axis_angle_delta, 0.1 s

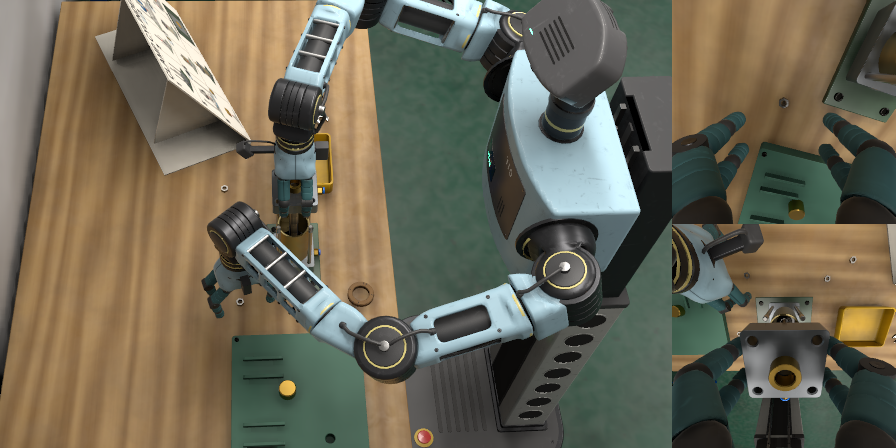R 457 -27 231, 0 0 -100, 0 -100 0, 69, tips 19 -42 131, 19 44 131, -19 43 131, -19 -42 131. L 552 82 64, 0 0 -100, -96 -29 0, 76, tips 19 46 131, 19 -46 131, -19 -46 131, -19 46 131. Base. Camera 497 816 1447, -7 -54 -84, -100 6 5

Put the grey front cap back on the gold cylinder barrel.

right position: 0.0 0.1 -0.6; gripper: 5.4; thumb: 0.0 2.9 -0.6; index: 0.0 -4.7 -1.3; middle: 0.0 -4.7 -1.3; ring: 0.0 4.5 -1.3
left position: 0.0 0.0 0.0; gripper: 7.6; thumb: 0.0 0.1 0.0; index: 0.0 -0.1 0.0; middle: 0.0 0.0 0.0; ring: 0.0 0.0 0.0
base: 0.0 0.0 0.0
